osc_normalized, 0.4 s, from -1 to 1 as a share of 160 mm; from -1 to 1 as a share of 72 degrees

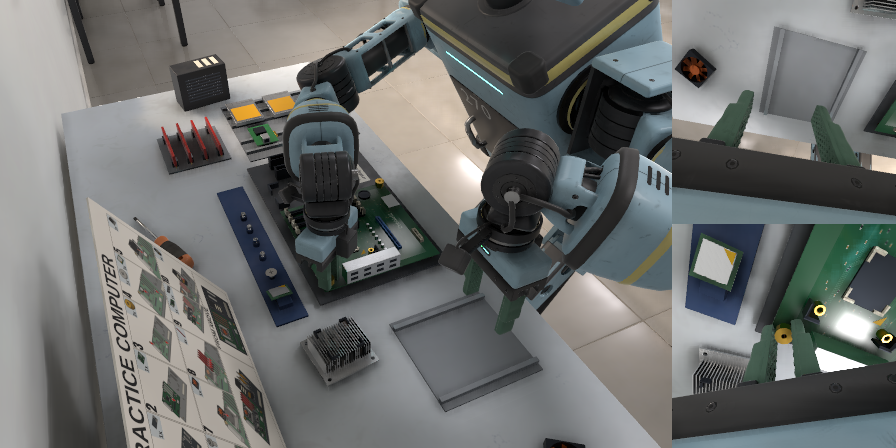R 505 135 43, 0 0 -100, -81 -59 0, 16. L 383 374 172, 0 0 -100, 1 -100 0, 60. Base. Camera 739 734 732, -29 -69 -66, -92 40 -2

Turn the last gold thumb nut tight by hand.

[0.001, 0.000, 0.006, 0.000, 0.003, -0.336, 0.79, 0.000, 0.000, 0.000, 0.000, 0.000, 0.000, -0.10, 0.000, 0.000, 0.000]
